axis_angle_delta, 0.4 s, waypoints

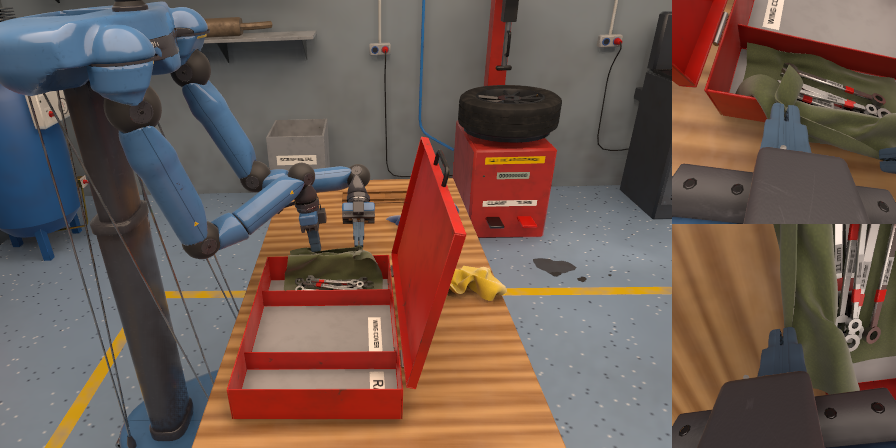R 422 32 92, 12 0 -99, 0 -100 0, 1. L 548 15 107, -1 -79 -62, -100 1 1, 2. Base. Camera 547 -1281 834, -4 89 -45, 100 3 -4

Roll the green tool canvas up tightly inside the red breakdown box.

right position: -0.1 0.0 0.0; rotation: -0.16 0.99 0.00 0.7; gripper: 1.2
left position: 0.2 0.0 0.1; rotation: -0.11 -0.77 0.63 0.4; gripper: 0.0
base: 0.0 0.0 0.0
